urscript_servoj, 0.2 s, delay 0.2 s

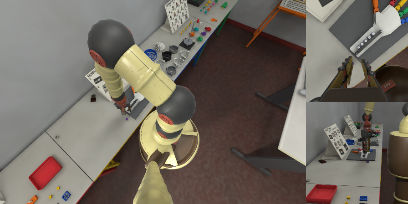R joints -5 3 48 117 0 12 41, 372 33 94, 0 0 -100, -58 -81 0, 30. Torso joints 255. Camera 14 146 973, 26 -31 -91, -77 -64 0
servoj([-0.0959, 0.0529, 0.8373, 2.0354, -0.0009, 0.2160, 0.7205])
rq_move(196)
set_torso([0.255])

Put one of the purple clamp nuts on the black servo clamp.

servoj([-0.1641, 0.0559, 0.8499, 2.0387, 0.0253, 0.1968, 0.4632])
